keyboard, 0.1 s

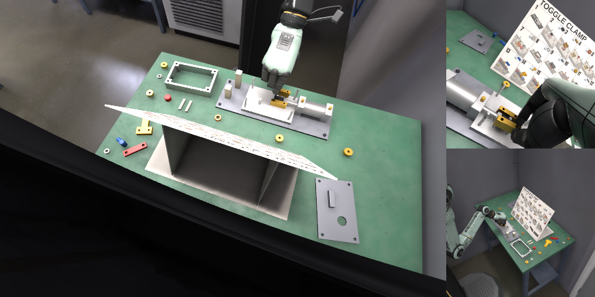R 158 519 434, -1 100 -2, -42 -3 -91, 0, tips 20 46 147, 22 69 149, 8 54 76, -14 52 67. Base. Camera 1405, -1 92 40, 100 1 0

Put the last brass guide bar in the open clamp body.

> f1 l1
